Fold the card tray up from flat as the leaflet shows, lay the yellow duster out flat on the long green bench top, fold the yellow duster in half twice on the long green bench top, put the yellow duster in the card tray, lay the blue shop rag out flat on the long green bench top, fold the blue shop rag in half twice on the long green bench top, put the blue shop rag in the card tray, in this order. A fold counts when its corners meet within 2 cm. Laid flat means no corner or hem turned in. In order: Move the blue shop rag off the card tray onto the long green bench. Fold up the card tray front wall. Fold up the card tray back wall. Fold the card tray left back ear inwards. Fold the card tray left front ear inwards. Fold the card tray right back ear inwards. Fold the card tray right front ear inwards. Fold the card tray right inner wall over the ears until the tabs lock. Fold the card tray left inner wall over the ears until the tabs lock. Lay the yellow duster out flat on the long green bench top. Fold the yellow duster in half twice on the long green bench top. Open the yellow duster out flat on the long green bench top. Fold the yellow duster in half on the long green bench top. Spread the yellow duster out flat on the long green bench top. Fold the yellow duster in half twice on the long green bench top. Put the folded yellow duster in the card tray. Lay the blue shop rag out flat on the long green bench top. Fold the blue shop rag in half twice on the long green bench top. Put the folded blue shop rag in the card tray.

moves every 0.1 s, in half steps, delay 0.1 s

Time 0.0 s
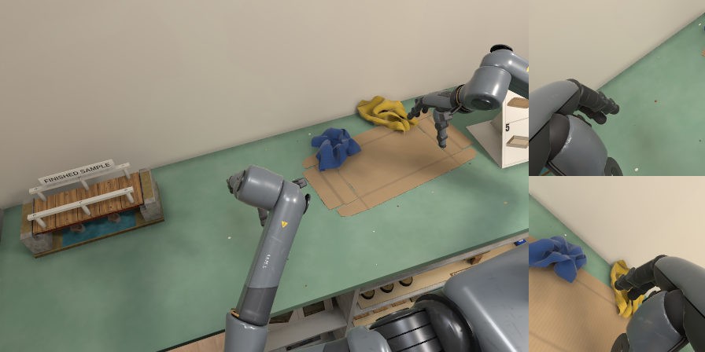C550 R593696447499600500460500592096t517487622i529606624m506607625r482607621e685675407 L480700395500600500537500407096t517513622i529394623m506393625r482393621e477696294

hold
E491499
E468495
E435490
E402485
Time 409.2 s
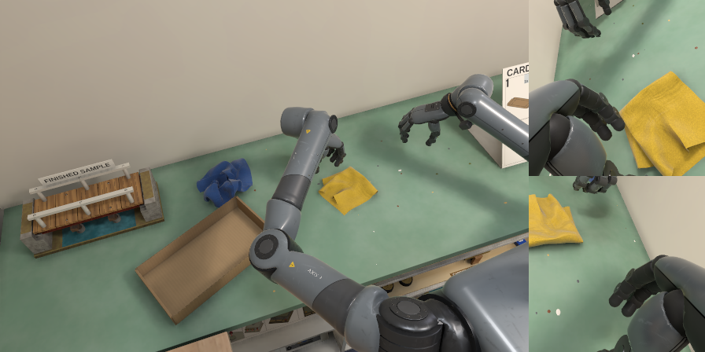C550 R598730470500600499407500537050t517514624i527580625m506580625r484580621e678707399 L527728448492600495415490448051t517487623i527420625m506420625r484420621e493689354

L476496496501498498500
hold
L496500498
hold
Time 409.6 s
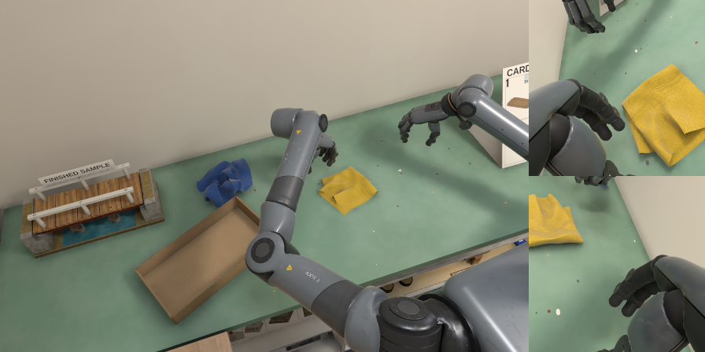C550 R598730470500600499407500537050t517514624i527580625m506580625r484580621e678707399 L522728447493600495416491447051t517487623i527420625m506420625r484420621e492688352

hold
L510502498497500503500e498492504
L522506494494498504500
L534508490494498504500
L542512487493498506500
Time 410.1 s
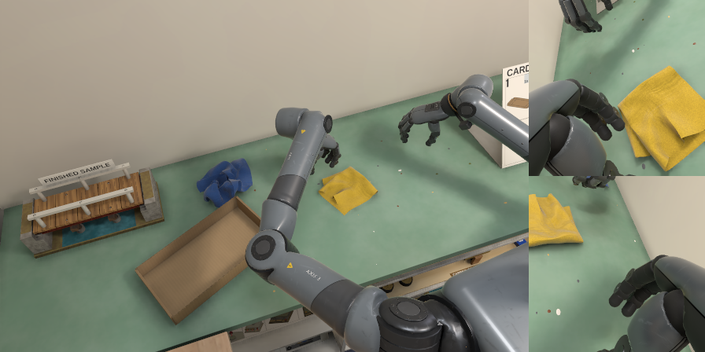C550 R598730470500600499407500537050t517514624i527580625m506580625r484580621e678707399 L525729446491599492416488447051t517487623i527420625m506420625r484420621e492688353

L545514486492498508500
L545514486492498508500
L545514486491498507500
L545516486491498507500
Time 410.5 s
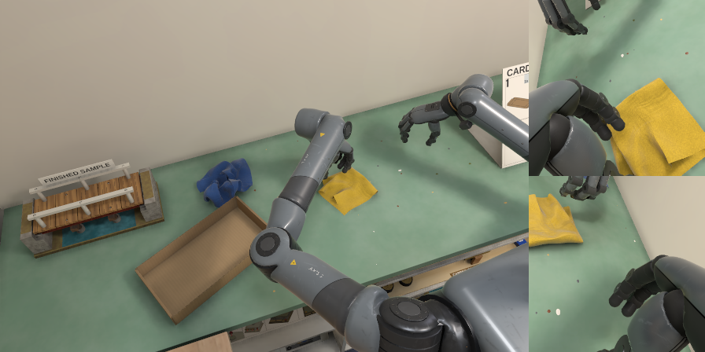C550 R598730470500600499407500537050t517514624i527580625m506580625r484580621e678707399 L535732443486598487418481446051t517487623i527420625m506420625r484420621e494688354

L543518490493498506500
L542520493494498504500
L537522500
L532522507497500501500
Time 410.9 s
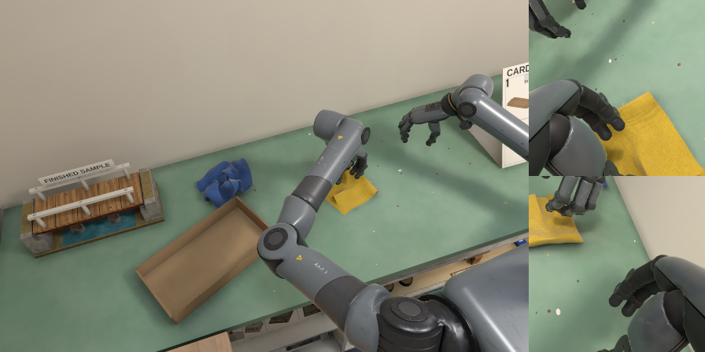C550 R598730470500600499407500537050t517514624i527580625m506580625r484580621e678707399 L544736441482597481420475446051t517487623i527420625m506420625r484420621e497690357

L523518507499500502500
L517512507
L507506503
L502502501500500500500
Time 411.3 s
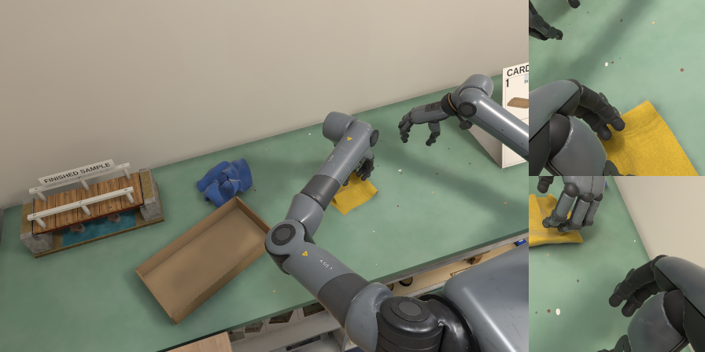C550 R598730470500600499407500537050t517514624i527580625m506580625r484580621e678707399 L548739443481596480420473446051t517487623i527420625m506420625r484420621e501691360

hold
hold
L502500501
L502504501
L503508503
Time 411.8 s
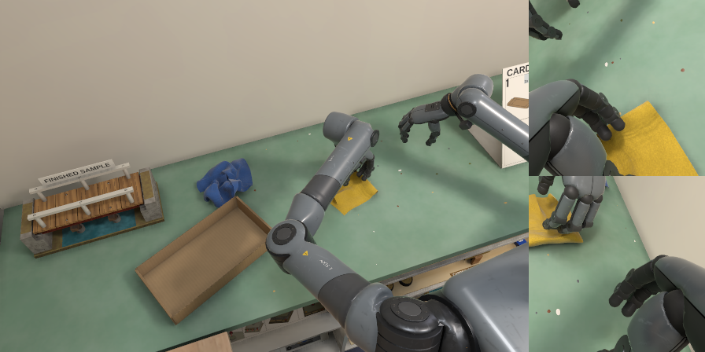C550 R598730470500600499407500537050t517514624i527580625m506580625r484580621e678707399 L549740443481596480420473446051t517487623i527420625m506420625r484420621e501691360

L505510504
L507508505
L508508506
L510508506
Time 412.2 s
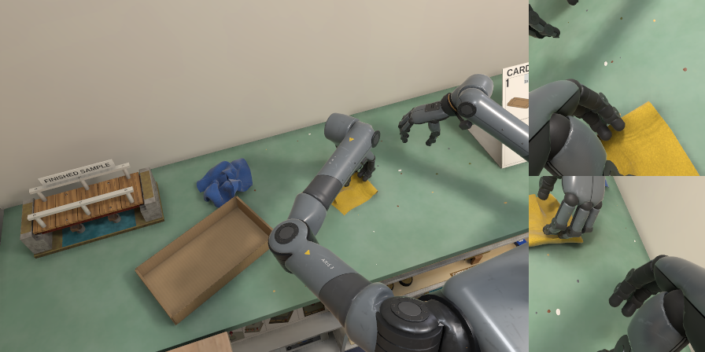C550 R598730470500600499407500537050t517514624i527580625m506580625r484580621e678707399 L550742444481596480420473446051t517487623i527420625m506420625r484420621e503692361

L510506506
L510502506
L510502506
L510502506
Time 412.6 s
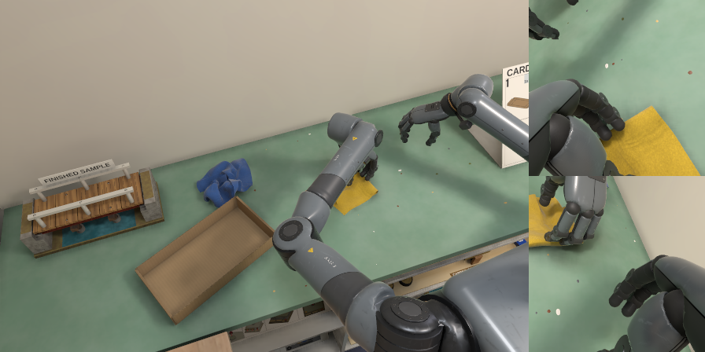C550 R598730470500600499407500537050t517514624i527580625m506580625r484580621e678707399 L552743445481596480420473446051t517487623i527420625m506420625r484420621e505692362

L508502506
L507500505
L506500502
hold
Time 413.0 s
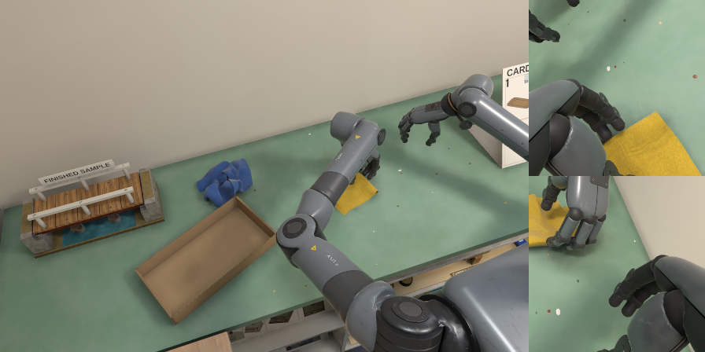C550 R598730470500600499407500537050t517514624i527580625m506580625r484580621e678707399 L554743447481596480420473446051t517487623i527420625m506420625r484420621e507692363

hold
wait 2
L505500498498500504500
L510500498499500508500
L516500498498500514500
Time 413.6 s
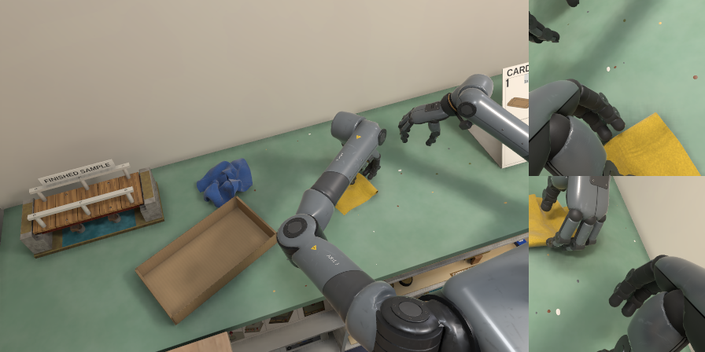C550 R598730470500600499407500537050t517514624i527580625m506580625r484580621e678707399 L554743447480596480420472447051t517487623i527420625m506420625r484420621e507692364

L520502498495500517500
L520504498493500517500
L515506500493500517500
L513508501493500517500
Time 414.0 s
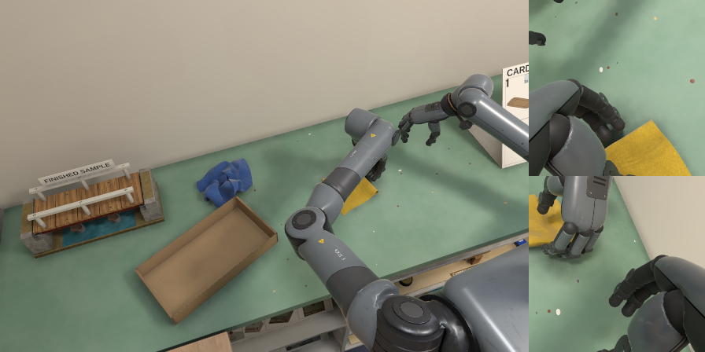C550 R598730470500600499407500537050t517514624i527580625m506580625r484580621e678707399 L558743446470592477424462448051t517487623i527420625m506420625r484420621e512690367

L508508501492500514500
L504506500494500510500
L502504501495502507500
hold
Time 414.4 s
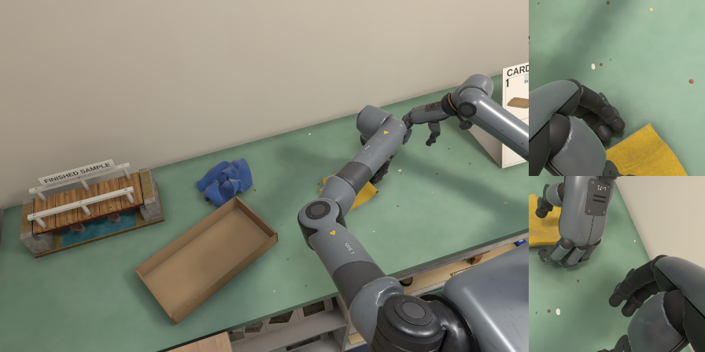C550 R598730470500600499407500537050t517514624i527580625m506580625r484580621e678707399 L559745446461587471428451450051t517487623i527420625m506420625r484420621e518688371

L500500500499500502500
hold
hold
L502500501503500499500t500497500i500503500m500503500r500503500
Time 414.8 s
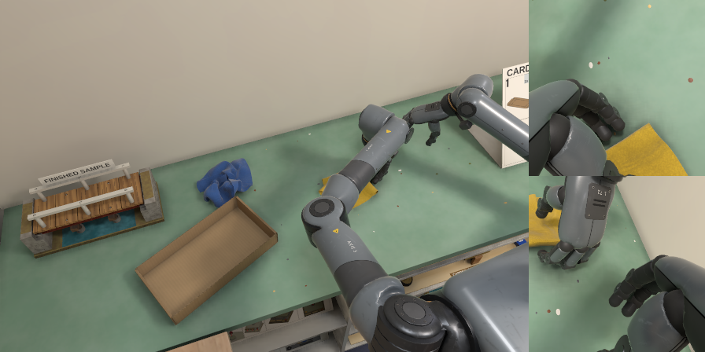C550 R598730470500600499407500537050t517514624i527580625m506580625r484580621e678707399 L559745446459586470429449451051t517487623i527420625m506420625r484420621e520687371

L502502501t500491500i499508500m500508500r501508500
L500504500501500498500t500488500i499512500m500512500r501512500
L502504501501500498500t500489500i499512500m500512500r501512500
L502502501502500496500t500490500i499506500m500505500r500505500
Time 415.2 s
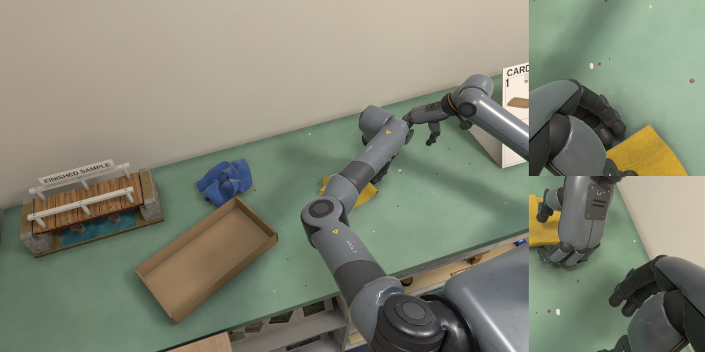C550 R598730470500600499407500537050t517514624i527580625m506580625r484580621e678707399 L559746446459587471429450450037t517480623i526427625m506427625r485427621e519688371

L502502501t500498500i500505500m500505500r500505500
L502502501501500498500t500498500
L503502499503500499500t500502500i500501500m500501500
L502504501t500496499i500503499m500501499
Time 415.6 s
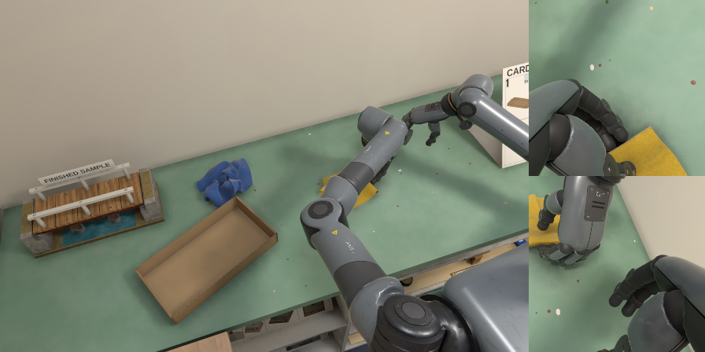C550 R598730470500600499407500537050t517514624i527580625m506580625r484580621e678707399 L560746447461588472428452450022t517473623i525435625m506435625r486435621e519688371

L502504501502500496500t500499500i500501500m500501500
Lt500498500i500502500m500501500
L502502501501500498500t501494499i500504499m500502500
Lt500500501i500499500m500499500
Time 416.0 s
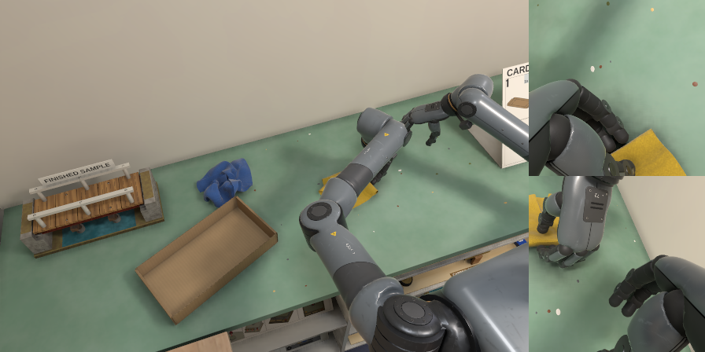C550 R598730470500600499407500537050t517514624i527580625m506580625r484580621e678707399 L560747447463589473427454449019t517472623i525437625m506436624r486436621e519689370

Lt500500501m500499500
Lm500499500
hold
L498500499503500499500
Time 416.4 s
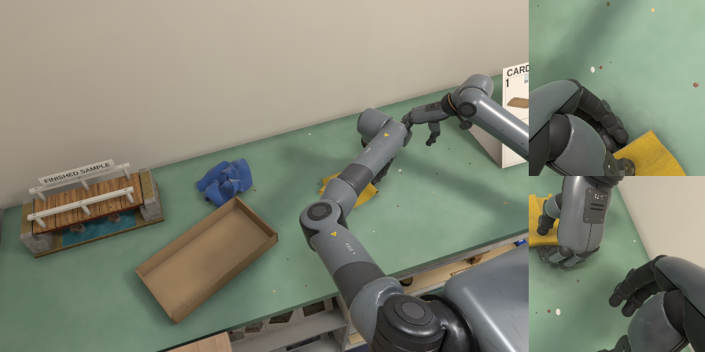C550 R598730470500600499407500537050t517514624i527580625m506580625r484580621e678707399 L561747447463589473427454449018t517471624i525436625m506436624r486436621e519689370

L496500498506500492500e477502488
L495500496511500485500
L492502494514500482500
L491502496512500481500
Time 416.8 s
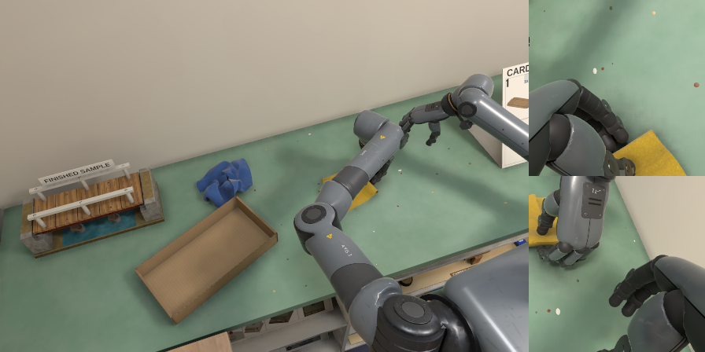C550 R598730470500600499407500537050t517514624i527580625m506580625r484580621e678707399 L560747447468592477424461448018t517470624i525436625m506436624r486436621e514690368

L494500498507500488500
hold
hold
hold
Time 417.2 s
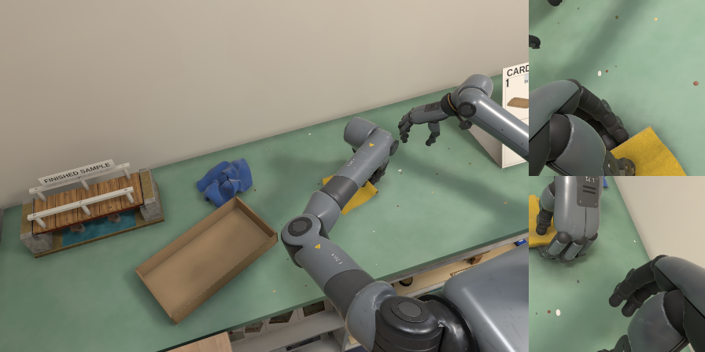C550 R598730470500600499407500537050t517514624i527580625m506580625r484580621e678707399 L559748446476596483421471445018t517470624i525436625m506436624r486436621e509693364

L502502501499500502500t500496500i500503500m500502500r500503500
L506502502496500505500t500494500i500505500m500505500r500505500
L507502505495500507500t500494500r500505500
L507500505496500505500t500494500i499505500m500505500r500505500
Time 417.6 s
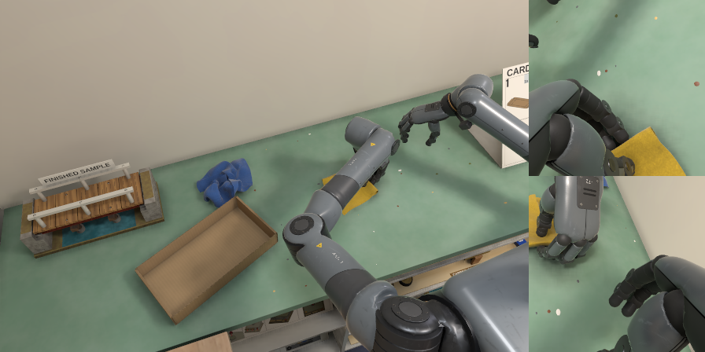C550 R598730470500600499407500537050t517514624i527580625m506580625r484580621e678707399 L560748447475595482422469446013t517468624i525438625m506438624r486438621e511693365

L506502502498500506500t500494500i500505500m500505500r500505500
L506502502498500506500t500494500i499505500m500505500r500505500
L505500504496500505500t500494500i499506500m500505500r500505500
L507500505496500505500t500494500i499506500m500505500r500505500
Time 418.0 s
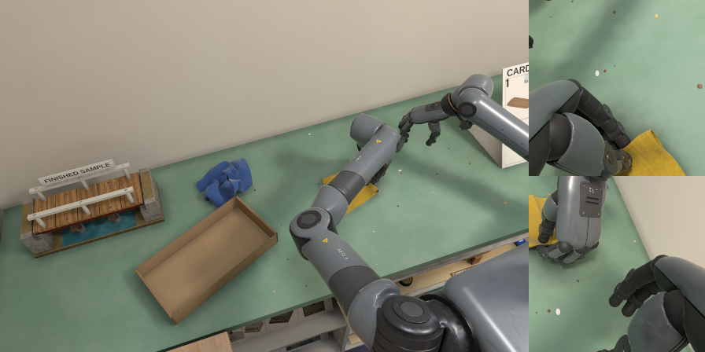C550 R598730470500600499407500537050t517514624i527580625m506580625r484580621e678707399 L561748447471593479423464447001t517461624i524444625m506444625r487444621e514691368

L507502503496500505500t500493499i499507499m500505500r500506500
L506502502498500506500t500495499i499507498m500506500r500505500
L501500503498500504500t500493498i500505499m500502499
Lt501487497i499507498m500503498
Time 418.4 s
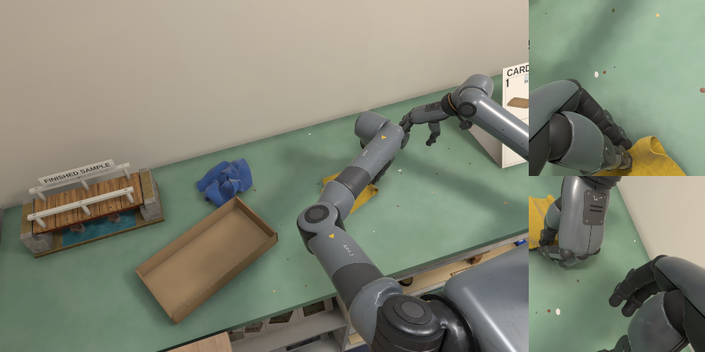C550 R598730470500600499407500537050t517514624i527580625m506580625r484580621e678707399 L562749448467592477425460448000t517461626i524447626m506447626r487451621e518690370

Lt501481495i499510497m500504497
Lt502479493i499511496m500506497
Lt502479493
Li499512496
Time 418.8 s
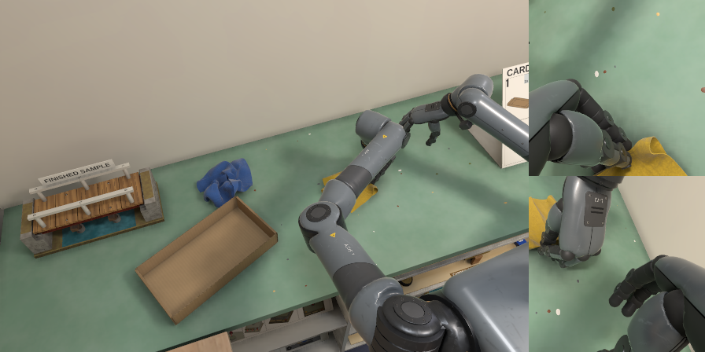C550 R598730470500600499407500537050t517514624i527580625m506580625r484580621e678707399 L562748448467591476425459448000t517460625i524448625m506447625r487452621e518690370

L501500498
hold
hold
L500500500
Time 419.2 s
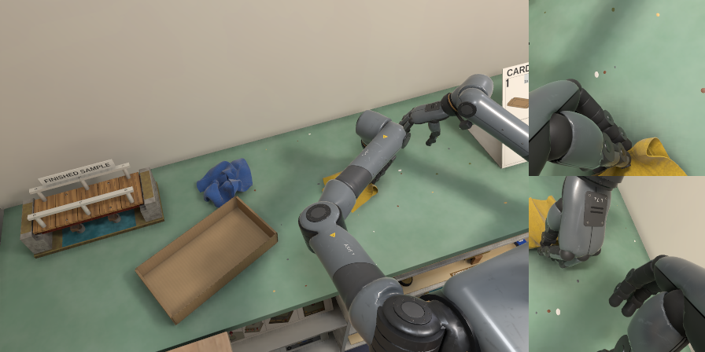C550 R598730470500600499407500537050t517514624i527580625m506580625r484580621e678707399 L562748448467591476425459448000t516459625i524447626m506447625r487452621e518690370

hold
Lt502481494i499511496
Lt502489496i499506497m500503498r500497500
Lt501498498i500500499m500499499r499494500
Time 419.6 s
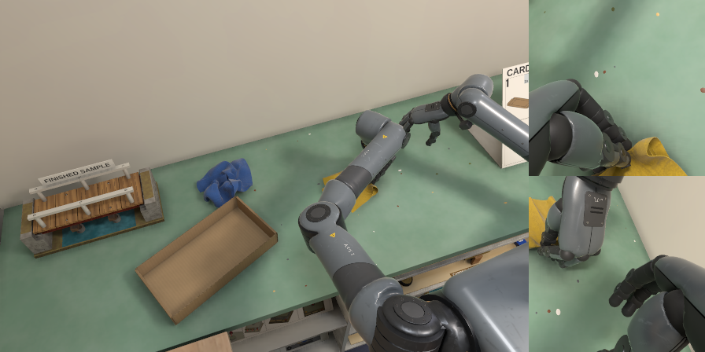C550 R598730470500600499407500537050t517514624i527580625m506580625r484580621e678707399 L562749448467591476425459448000t516459625i524447626m506447625r487452621e518690370

Lt501502498i500496500m500498499r499493500
Lt501502499i500498499
Lt501502499i500499499m500498500
Lm500499500
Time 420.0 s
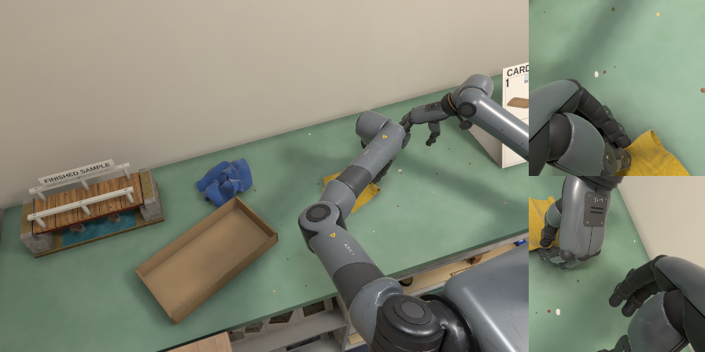C550 R598730470500600499407500537050t517514624i527580625m506580625r484580621e678707399 L562749448467591476425459448000t517461624i524444625m506445624r487445621e518690370

hold
hold
L498486499504498495500i500499500r499492500
L498472499509498489500t500505501i500495501m500495501r499491500
L496458498514496482500t500513501i501487501m500487501r499489500
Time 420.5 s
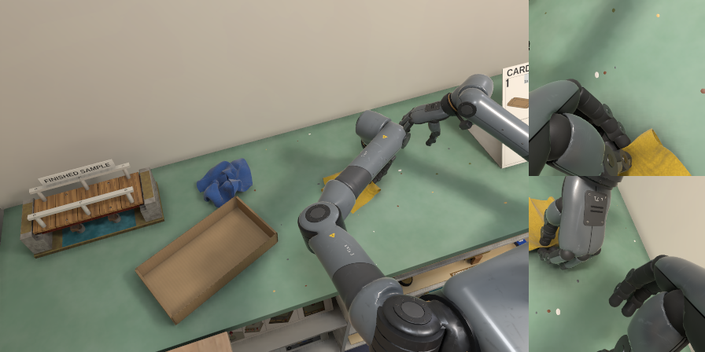C550 R598730470500600499407500537050t517514624i527580625m506580625r484580621e678707399 L562748448468592477425461447001t517462623i524444624m506445624r487443621e517690369

L494450500516494476500t500518500i502483500m500486499r499487500
L478454495515492478500t500515500i501486500m500486500
L464464492511490483500m500491500r499492500
L454476492509488489500
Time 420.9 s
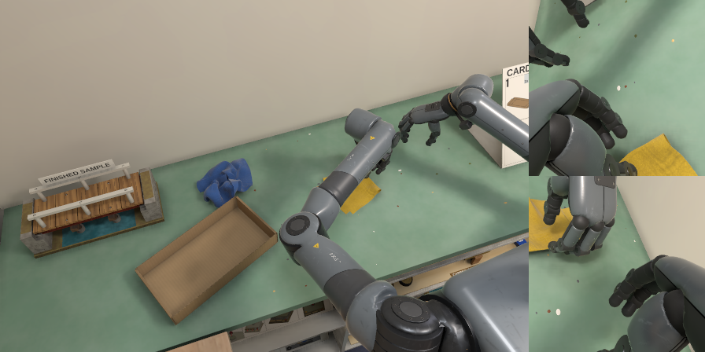C550 R598730470500600499407500537050t517514624i527580625m506580625r484580621e678707399 L561738448483598487423479440032t517477624i526428625m506430624r485428621e507692364

L447486491505486493500
L447490491504486495500
L447490491503488497500
L446490490503488497500
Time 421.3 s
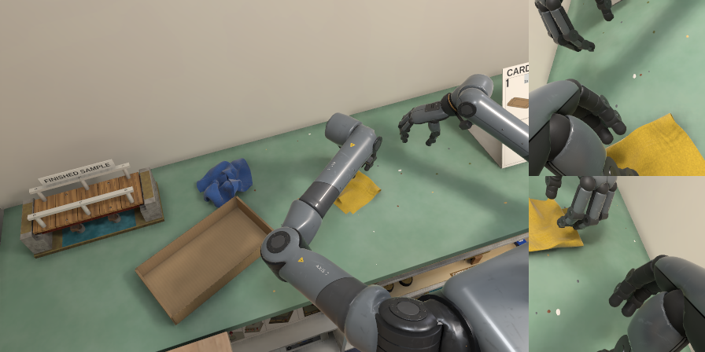C550 R598730470500600499407500537050t517514624i527580625m506580625r484580621e678707399 L550734446490599491428487432039t517481624i526426625m506425625r485425621e498693356

L446490490503486497500
L446490490503486497500
L447492491503488497500
L446490490503488497500e474492470
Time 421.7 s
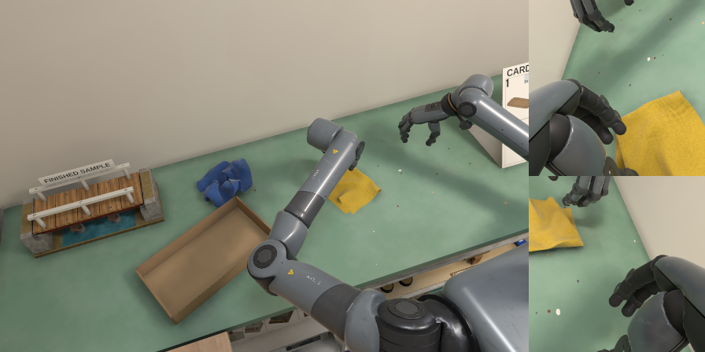C550 R598730470500600499407500537050t517514624i527580625m506580625r484580621e678707399 L539732444493600493435491425039t517481624i526426625m506425625r485425621e491694349

L447490491502486496500
L451490493503488497500
L457492493503490497500
L466494494502492496500
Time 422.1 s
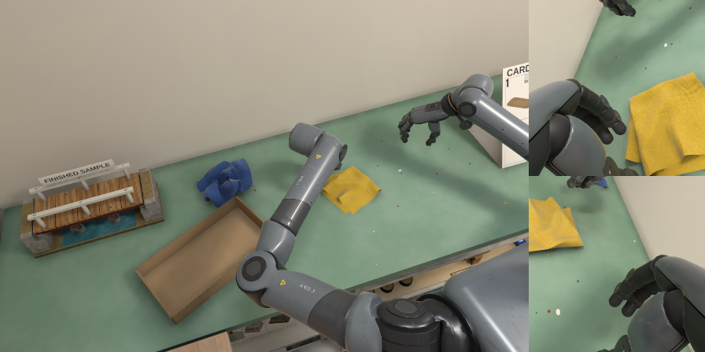C550 R598730470500600499407500537050t517514624i527580625m506580625r484580621e678707399 L528730443496600495442494419039t517481624i526426625m506425625r485425621e486693342

L474496496501494498500
L488498497
L496498498
hold
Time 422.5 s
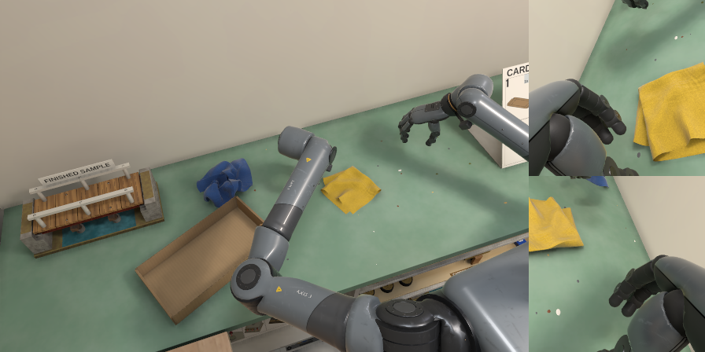C550 R598730470500600499407500537050t517514624i527580625m506580625r484580621e678707399 L522729442498600496445496416039t517481624i526426625m506425625r485425621e484693339

hold
L501502498500492500500
L504504495500484500500
L508504492503476499500
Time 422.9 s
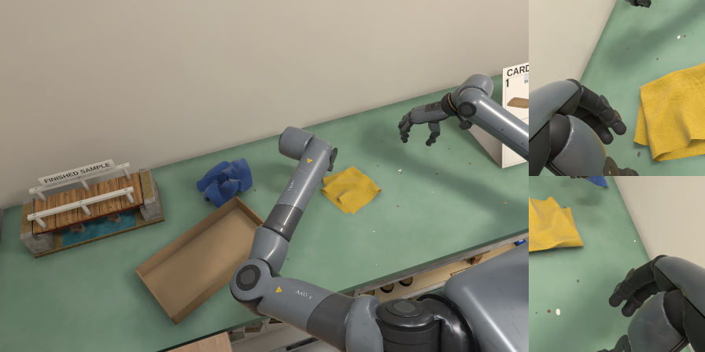C550 R598730470500600499407500537050t517514624i527580625m506580625r484580621e678707399 L522730441498600496449496414039t517481624i526426625m506425625r485425621e484693339

L508504490503472499500
L509508489502468501500
L509508489502468501500
L511506489502468501500
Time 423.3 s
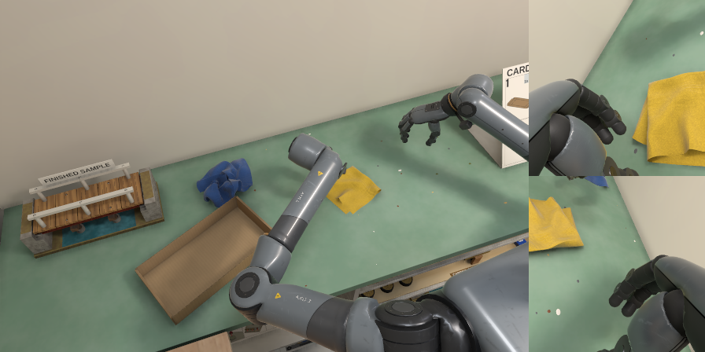C550 R598730470500600499407500537050t517514624i527580625m506580625r484580621e678707399 L524731439499600497468497405039t517481624i526426625m506425625r485425621e483695336

L509506489502468501500
L509506489500468500500
L509506489501470498500
L508506490503470499500e503510499
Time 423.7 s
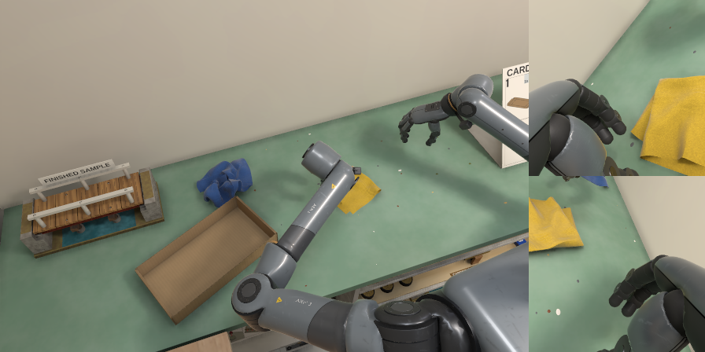C550 R598730470500600499407500537050t517514624i527580625m506580625r484580621e678707399 L526732437500600498492498400039t517481624i526426625m506425625r485425621e484699334

L506508490502468501500
L508506490502468501500
L509508489500468500500
L511508489500470500500
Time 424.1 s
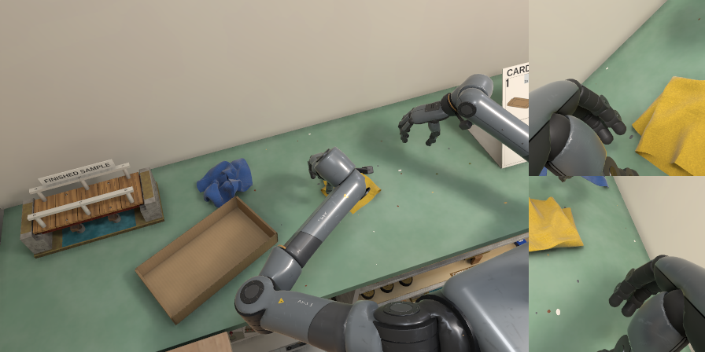C550 R598730470500600499407500537050t517514624i527580625m506580625r484580621e678707399 L528734435500600500516500401039t517481624i526426625m506425625r485425621e485702334

L511510489500470500500
L513516490499468502500
L513522490499468502500
L515524491499470502500
